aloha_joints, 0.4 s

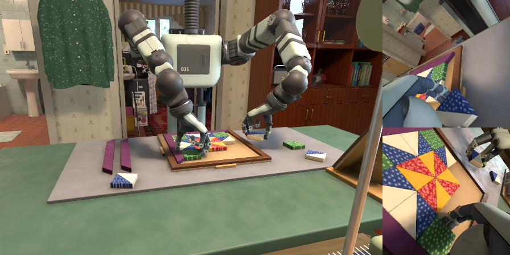R joints 110 7 30 66 8 -46 -97, 569 -76 37, 3 -21 -98, -9 97 -21, 60, tips 13 3 105, 20 75 105, 5 76 105, -8 34 55. L joints 115 14 10 75 -26 -66 -114, 491 159 52, -1 0 -100, 66 75 -1, 45, tips 13 -11 104, 20 -68 105, 5 -69 105, -8 -34 48. Torso joints 681. Base. Camera 1229 -171 297, -95 14 -28, 14 99 1
[2.011, 0.236, 0.177, 1.304, -0.456, -1.153, -1.986, 0.56, 0.013, -0.011, 0.104, 0.020, -0.068, 0.105, 0.005, -0.069, 0.105, -0.008, -0.034, 0.048, 1.914, 0.120, 0.529, 1.152, 0.146, -0.809, -1.691, 0.74, 0.013, 0.003, 0.105, 0.020, 0.075, 0.105, 0.005, 0.076, 0.105, -0.008, 0.034, 0.055, 0.681, 0.000, 0.000, 0.000]

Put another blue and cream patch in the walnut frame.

[1.995, 0.240, 0.268, 1.297, -0.399, -1.059, -1.847, 0.37, 0.014, -0.029, 0.101, 0.019, -0.059, 0.105, 0.005, -0.060, 0.103, -0.008, -0.036, 0.047, 1.914, 0.122, 0.567, 1.149, 0.199, -0.810, -1.717, 0.74, 0.013, 0.003, 0.105, 0.020, 0.076, 0.105, 0.005, 0.076, 0.105, -0.008, 0.034, 0.055, 0.680, 0.000, 0.000, 0.000]
